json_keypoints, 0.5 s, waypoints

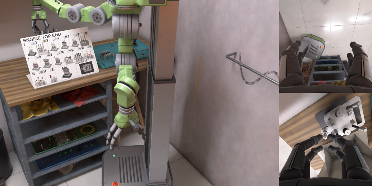R 587 -511 1016, 0 -1 -100, -100 -1 0, 14, tips 18 -16 147, 18 15 147, -18 15 147, -18 -16 147. L 96 468 924, 0 0 -100, 93 37 0, 126, tips 18 74 147, 18 -74 147, -18 -74 147, -18 74 147. Base. Camera 159 1439 1782, -10 -84 -54, -99 10 2
{"right": {"points": [587.1, -510.5, 1136.3, 603.9, -511.2, 1016.3, 569.6, -511.5, 1016.4], "thumb": [18.0, -15.7, 147.0], "index": [18.4, 14.6, 146.6], "middle": [-18.4, 15.5, 146.9], "ring": [-18.4, -15.5, 146.7]}, "left": {"points": [96.0, 468.4, 1044.2, 164.0, 495.4, 924.3, 28.4, 441.1, 924.1], "thumb": [18.4, 74.0, 146.6], "index": [18.4, -74.1, 146.5], "middle": [-18.4, -74.1, 146.5], "ring": [-18.4, 74.1, 146.5]}, "base": [0.0, 0.0, 0.000]}

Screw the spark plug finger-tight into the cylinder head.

{"right": {"points": [585.8, -511.0, 1135.9, 603.0, -509.9, 1015.8, 567.8, -513.6, 1016.0], "index": [18.4, 15.4, 146.8], "middle": [-18.4, 15.7, 147.0], "ring": [-18.4, -15.2, 147.0]}, "left": {"points": [95.9, 468.4, 1044.2, 163.9, 495.3, 924.3, 28.3, 441.0, 924.2]}}
